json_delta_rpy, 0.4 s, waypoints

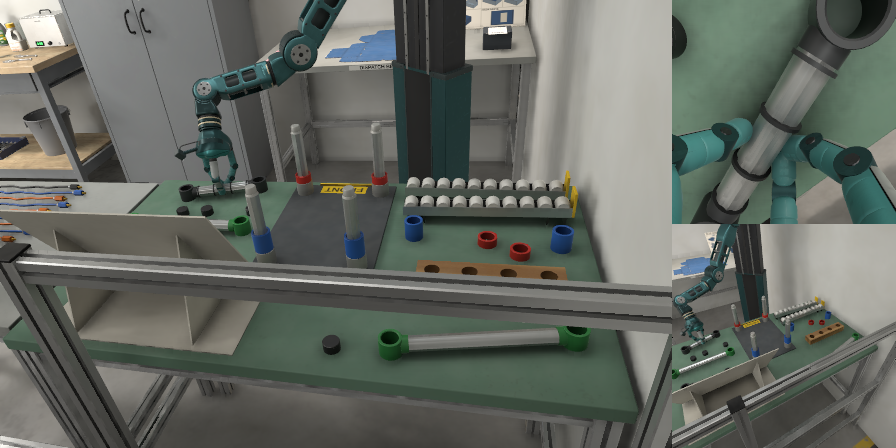R 550 -112 25, 0 0 -100, -54 -84 0, 16, tips 0 -35 153, 6 3 152, -6 3 152. Base. Camera 944 1133 664, -43 -72 -54, -82 57 -11

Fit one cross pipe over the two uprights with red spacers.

{"arm": {"position": {"x": 0.1, "y": 0.1, "z": 12.8}, "grip": 0.10, "thumb": {"thumb_x": 0.0, "thumb_y": 19.4, "thumb_z": -6.7}, "index": {"index_x": -19.4, "index_y": -11.2, "index_z": -14.4}, "middle": {"middle_x": 20.4, "middle_y": -11.7, "middle_z": -15.4}}, "base": {"forward": 0.2, "left": 0.0, "turn_left": 0.0}}
